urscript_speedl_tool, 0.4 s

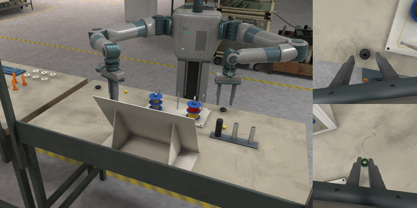R -202 689 1280, 0 100 0, -70 0 72, 19. L 382 731 1351, 0 100 0, -100 0 5, 60. Base. Camera 787, 1 48 88, 100 -2 0

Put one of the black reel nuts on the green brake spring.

speedl(in_tool([-0.150, -0.169, -0.051, 0.00, 0.00, 0.00]), a=5) # right
rq_move(228) # right
speedl(in_tool([0.000, -0.001, 0.000, 0.00, 0.00, 0.00]), a=5) # left
rq_move(136) # left
set_base([0.000, 0.000, 0.000])
